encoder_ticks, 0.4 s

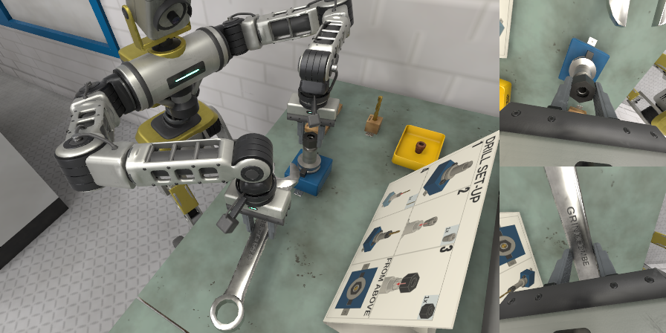R joints 105 24 -99 70 -76 93 -71, 537 -136 150, 0 0 -100, -90 -45 0, 37. L joints 107 36 -95 100 104 -92 2, 437 129 150, 0 0 -100, -88 -47 0, 36. Torso joints 356. Base. Camera 807 -340 713, -55 39 -74, 66 74 -9
3247,2323,927,2850,1178,3104,1242,37,3266,2457,967,3189,3234,1000,2071,36,356,0,0,2048

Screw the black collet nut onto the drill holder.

3250,2322,928,2850,1180,3107,1243,27,3238,2463,1004,3194,3215,971,1463,26,355,0,0,2048
